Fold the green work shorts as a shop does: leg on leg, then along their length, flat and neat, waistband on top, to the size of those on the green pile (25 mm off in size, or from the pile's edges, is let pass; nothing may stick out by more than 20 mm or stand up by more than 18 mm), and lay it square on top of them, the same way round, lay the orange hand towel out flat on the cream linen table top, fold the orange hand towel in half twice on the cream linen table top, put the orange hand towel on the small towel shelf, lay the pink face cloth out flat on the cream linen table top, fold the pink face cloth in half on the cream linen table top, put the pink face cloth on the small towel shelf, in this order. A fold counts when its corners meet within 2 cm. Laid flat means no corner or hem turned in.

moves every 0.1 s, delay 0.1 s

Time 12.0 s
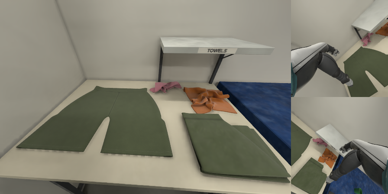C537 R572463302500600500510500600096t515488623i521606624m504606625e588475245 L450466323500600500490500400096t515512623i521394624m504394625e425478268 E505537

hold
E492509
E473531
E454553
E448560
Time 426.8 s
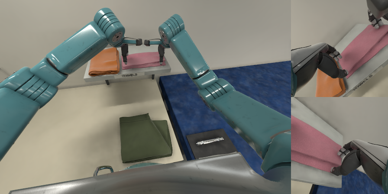C552 R524579381501600509511491599049t515515624i521579625m504579625e565569306 L477570370499599514508514401046t516484624i521423625m504423625e424549296 E492552

R500504500
R500503500
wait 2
R499503499
R499503497501500500500t501507500i500496500m500497500
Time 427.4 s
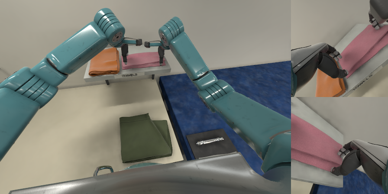C552 R524580381501600509511491599049t515515624i521579625m504579625e565570306 L477571370499599514508514401046t516484624i521423625m504423625e424549296 E492552

Rt501514498i500491499m500495499
Rt502519497i500487498m500493498
Rm500494499
Rt500506500i500495500m500496500
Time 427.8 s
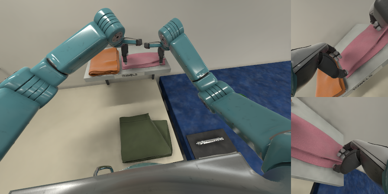C552 R524580380501600510511490599032t515526623i521572624m504574624e565571305 L477571370499599514508514401046t516484624i521423625m504423625e424549296 E492552

Rt500499501m500497501
R500500499t499496501i500500501
R500501497501500500500t499493501i500502500m500501500
Rt499490502i500504501m500503501
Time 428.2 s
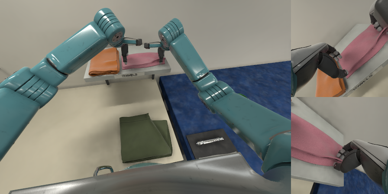C552 R524580380501599510511490599023t516531623i521568625m504570625e565571305 L477571370499599514508514401046t516484624i521423625m504423625e424549296 E492552

Rt499490502i500505501
Rt500490502m500502501
Rt500490501i500503500m500502500
Rt500491501i500502500
Rt500491501i500502500
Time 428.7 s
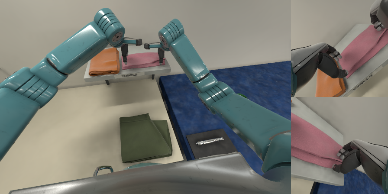C552 R524580380501599511511489599034t515524624i521573625m504573626e566571305 L477571370499599514508514401046t516484624i521423625m504423625e424549296 E492552

Rt500494501i500501500m500499500
R500502501498500500500t500502501i500495500m500495500
R500501504496500500500t500504500
R500500505i500495500m500495500
R500501503499500500500t500506499i500497499m500498499
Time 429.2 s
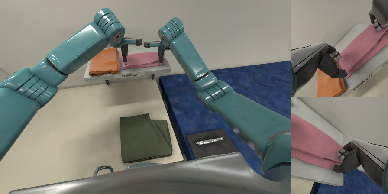C552 R524580380501600508511492599032t515523625i521571626m504570625e565570306 L477571370499599514508514401046t516484624i521423625m504423625e424549296 E492552

Rt501512497i500493498m500496499
Rt501518495i500489497m500495498
Rt501513496i500491498
R500500501t501509498i500493499m500496499
